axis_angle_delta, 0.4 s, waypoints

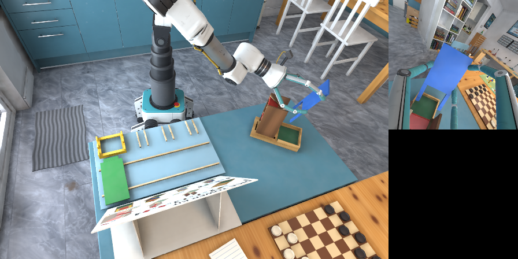R 556 -624 1011, 86 -40 -32, -42 -91 0, 92, tips 0 -63 204, 40 25 199, -39 26 199. Base. Camera 47 -1192 1572, 10 61 -78, 99 -7 7

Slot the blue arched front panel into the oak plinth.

position: -4.4 2.6 -0.2; rotation: -0.41 -0.91 -0.02 17.6; gripper: 7.7; thumb: 0.0 3.1 -0.1; index: -0.8 -2.1 -0.3; middle: 0.8 -2.1 -0.2
base: 0.0 0.0 0.0
